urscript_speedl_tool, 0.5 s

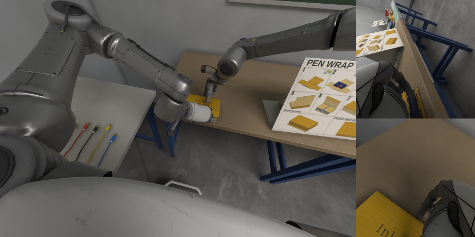R 139 475 448, -21 93 -31, 12 34 93, 28, tips 15 20 122, 17 81 123, 7 47 80, -11 43 71. L 102 475 331, 13 82 56, -98 4 18, 35, tips 13 -15 126, 16 -86 127, 7 -47 81, -11 -44 72. Base. Camera 509, 0 83 56, 100 0 0

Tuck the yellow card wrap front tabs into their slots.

speedl(in_tool([-0.001, 0.000, 0.007, -0.01, 0.02, 0.05]), a=5) # right
rq_move(185) # right
set_thumb([0.000, 0.000, 0.000]) # right
set_index([0.000, 0.000, 0.000]) # right
set_middle([0.000, 0.000, 0.000]) # right
set_ring([0.000, 0.000, 0.000]) # right
speedl(in_tool([-0.019, 0.004, 0.003, 0.02, 0.00, 0.03]), a=5) # left
rq_move(167) # left
set_thumb([0.000, 0.000, 0.000]) # left
set_index([0.000, 0.000, 0.000]) # left
set_middle([0.000, 0.000, 0.000]) # left
set_ring([0.000, 0.000, 0.000]) # left
set_base([0.000, 0.000, 0.000])
